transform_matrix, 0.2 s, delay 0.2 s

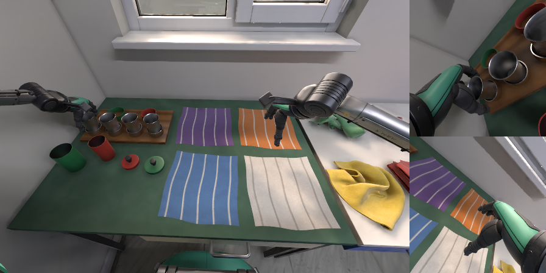R 495 -199 943, 0 0 -100, 100 0 0, 96, tips 15 -12 123, 21 106 124, 4 106 125, -13 107 122, -28 104 102. L 594 507 865, 3 24 -97, -100 0 -3, 80, tips 15 1 124, 24 -94 126, 7 -94 126, -10 -41 65, -22 -40 58. Base. Camera 129 3 1310, 66 3 -75, 4 -100 0
right matrix: -0.002 1.000 0.002 0.495 1.000 0.002 -0.001 -0.199 -0.001 0.002 -1.000 0.943; gripper: 0.096; thumb: 0.015 -0.012 0.123; index: 0.021 0.106 0.124; middle: 0.004 0.106 0.125; ring: -0.013 0.107 0.122; little: -0.028 0.104 0.102
left matrix: 0.009 -0.999 0.032 0.594 -0.971 -0.001 0.239 0.507 -0.239 -0.033 -0.970 0.865; gripper: 0.080; thumb: 0.015 0.001 0.124; index: 0.024 -0.094 0.126; middle: 0.007 -0.094 0.126; ring: -0.010 -0.041 0.065; little: -0.022 -0.040 0.058
base: 0.000 0.000 0.000

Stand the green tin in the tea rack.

left matrix: 0.009 -0.999 0.032 0.593 -0.971 -0.001 0.239 0.506 -0.239 -0.033 -0.970 0.877; gripper: 0.081; thumb: 0.014 0.002 0.124; index: 0.024 -0.095 0.126; ring: -0.010 -0.040 0.065; little: -0.021 -0.039 0.060
